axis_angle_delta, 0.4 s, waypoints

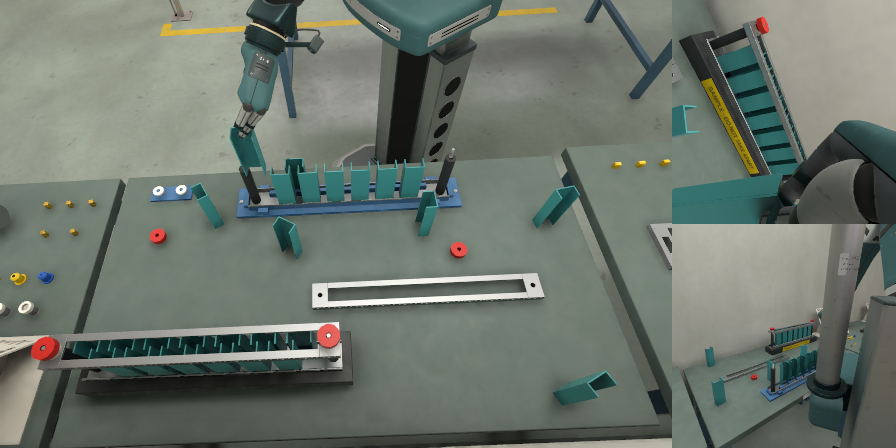R 549 205 270, 45 -22 -86, 57 81 9, 0, tips 15 41 125, 16 54 126, 7 45 64. Base. Camera 676 716 773, -26 -43 -86, -82 57 -4

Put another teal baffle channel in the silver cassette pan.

position: -2.9 -1.6 -1.5; rotation: -0.51 -0.04 0.86 2.6; thumb: 0.1 0.9 -0.3; index: 0.1 -1.0 -0.3; middle: 0.0 0.0 0.0
base: 0.0 0.0 -0.1
